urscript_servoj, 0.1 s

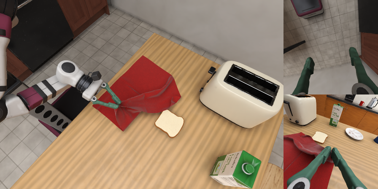R joints -55 27 125 -44 -73 -74, 95 -531 162, 13 -89 -44, -99 -14 -1, 2. L joints 54 7 64 12 -115 14, 562 212 187, 0 0 -100, 0 100 0, 100. Torso joints 780. Camera -46 -757 730, 36 27 -89, 58 -82 -1
servoj([-0.9591, 0.4635, 2.1855, -0.7693, -1.2788, -1.2949]) # right
rq_move(251) # right
servoj([0.9358, 0.1204, 1.1203, 0.2103, -2.0123, 0.2376]) # left
rq_move(0) # left
set_torso([0.780])

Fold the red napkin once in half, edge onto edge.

servoj([-0.9520, 0.2345, 2.0518, -1.1303, -1.1101, -1.2333]) # right
rq_move(255) # right
servoj([0.9374, 0.1189, 1.1170, 0.2090, -2.0104, 0.2380]) # left
